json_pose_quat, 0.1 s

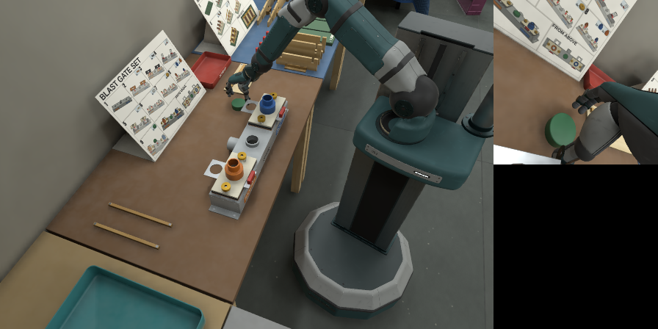R 24 -620 869, 0 0 -100, -8 -100 0, 75, tips 15 2 124, 24 92 125, 6 91 125. Base. Camera 865 100 1801, -48 -40 -78, -60 80 -4
{"arm": {"position": [0.024, -0.620, 0.869], "rotation": [0.002, -0.999, 0.038, 0.002], "gripper": 0.075, "thumb": [0.015, 0.002, 0.124], "index": [0.024, 0.092, 0.125], "middle": [0.006, 0.091, 0.125]}, "base": [0.000, 0.000, 0.000]}

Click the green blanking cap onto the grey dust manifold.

{"arm": {"position": [0.025, -0.621, 0.867], "rotation": [0.002, -0.999, 0.038, 0.001]}, "base": [0.000, 0.000, 0.001]}
